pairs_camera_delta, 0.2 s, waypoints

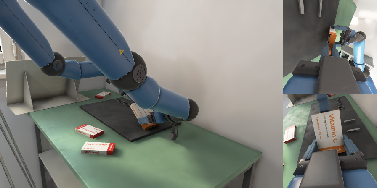R 34 105 918, -58 22 79, 77 -16 61, 83. L -22 33 971, 49 76 -42, 40 -62 -67, 12. Base. Camera 405, 2 -96 -28

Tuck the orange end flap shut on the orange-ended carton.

R: position x=+0 y=-1 z=+0 rotation rx=+0.3 ry=-0.1 rz=+0.2 grip=-2 | L: position x=+0 y=+1 z=-1 rotation rx=+0.0 ry=+0.4 rz=+0.1 grip=+3 | base forward=+0 left=+0 turn_left=+0.0
